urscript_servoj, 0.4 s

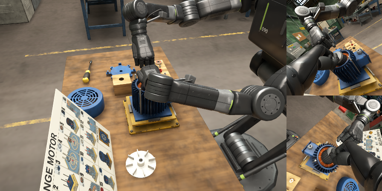R joints 79 5 -49 46 79 -95 -54, 571 -25 236, -8 -14 -99, -3 99 -14, 0, tips 35 65 102, 21 42 64, 5 41 64, -10 37 59, -22 37 54. L joints 63 15 -29 51 95 -89 -67, 574 64 219, -8 -44 -90, -2 90 -44, 0, tips 35 -65 102, 21 -42 63, 5 -41 64, -10 -38 59, -22 -37 54. Torso joints 305. Base. Camera 730 690 702, -14 -76 -64, -98 20 -1
servoj([1.3803, 0.0853, -0.8531, 0.8043, 1.3814, -1.6648, -0.9440]) # right
rq_move(255) # right
set_thumb([0.035, 0.065, 0.102]) # right
set_index([0.021, 0.042, 0.064]) # right
set_middle([0.005, 0.041, 0.064]) # right
set_ring([-0.010, 0.037, 0.059]) # right
set_little([-0.022, 0.037, 0.054]) # right
servoj([1.1003, 0.2542, -0.5089, 0.8964, 1.6602, -1.5489, -1.1712]) # left
rq_move(255) # left
set_thumb([0.035, -0.065, 0.102]) # left
set_index([0.021, -0.042, 0.063]) # left
set_middle([0.005, -0.041, 0.064]) # left
set_ring([-0.010, -0.038, 0.059]) # left
set_little([-0.022, -0.037, 0.054]) # left
set_torso([0.305])
set_base([0.000, 0.000, 0.0000])

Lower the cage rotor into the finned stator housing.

servoj([1.3795, 0.0843, -0.8528, 0.8033, 1.3817, -1.6630, -0.9439]) # right
set_thumb([0.034, 0.066, 0.101]) # right
set_index([0.020, 0.042, 0.064]) # right
set_little([-0.021, 0.038, 0.054]) # right
servoj([1.0559, 0.2461, -0.4780, 0.8658, 1.6894, -1.5373, -1.2366]) # left
set_thumb([0.034, -0.066, 0.102]) # left
set_ring([-0.010, -0.038, 0.058]) # left
set_little([-0.022, -0.037, 0.055]) # left
set_base([0.000, 0.000, 0.0004])
